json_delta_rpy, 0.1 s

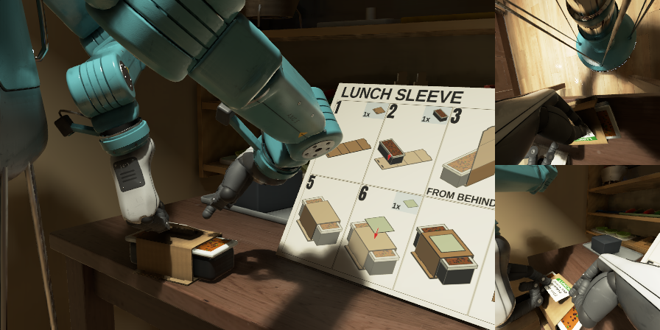R 350 122 91, -61 20 -77, 32 95 0, 0, tips 21 44 80, 17 48 124, 6 44 74. L 283 152 75, 44 65 -62, -1 69 72, 0, tips 14 -42 124, 17 -51 125, 6 -45 63. Base. Camera 237 -647 310, 21 96 -19, 98 -22 -1

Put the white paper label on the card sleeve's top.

{}
